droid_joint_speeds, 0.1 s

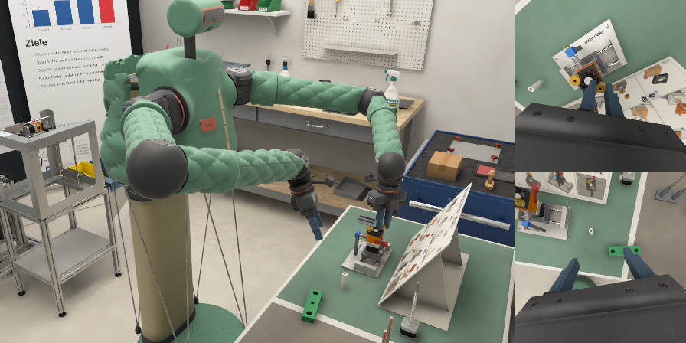R joints 103 48 -115 135 -122 71 71, 617 -140 201, 42 4 -91, 38 -92 14, 81. L joints 82 38 -94 106 -99 84 -153, 744 95 136, 0 0 -100, 66 75 0, 17. Torso joints 774. Base. Camera 1040 -1224 900, -46 79 -41, 86 51 1

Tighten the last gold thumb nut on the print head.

[0.00, 0.00, 0.00, 0.00, 0.00, 0.00, 0.00, 0.27, 0.00, 0.00, 0.00, 0.00, -0.01, -0.01, -0.22, 0.71, 0.000, 0.000, 0.000, 0.00]
